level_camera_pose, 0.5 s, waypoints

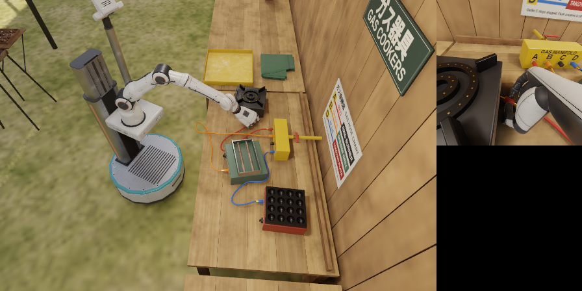R 189 1393 1279, 11 89 44, 89 11 -45, 0, tips 24 50 154, 26 82 156, 9 61 95, -14 57 85, -30 57 76. Base. Camera 2212, -2 80 60, 100 2 0
R547848570511589544589511455000t500500500i500500500m500500500r500500500l500500500 B500500500

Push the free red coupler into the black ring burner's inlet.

R541844568509590544589512456000t502517492i503484492m500503494r499502496l500501496
